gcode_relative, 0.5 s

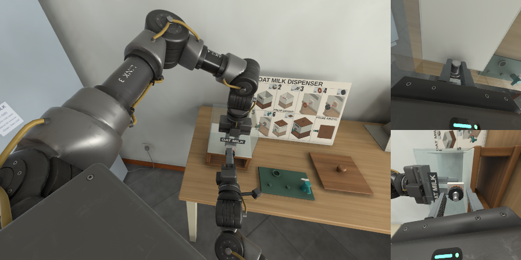R 496 178 133, 88 48 0, 10 -19 -98, 48. L 547 206 138, -7 -3 -100, 48 -88 -1, 21. Base. Camera 115 50 654, 56 43 -71, 61 -79 0

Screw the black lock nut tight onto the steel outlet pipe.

T1 G91 G1 X-14.7 Y-9.7 Z-0.2 A-28.9 B-14.5 C4.1 S37.8
T2 G91 G1 X0.0 Y0.0 Z0.0 A0.0 B0.0 C0.0 S0.0
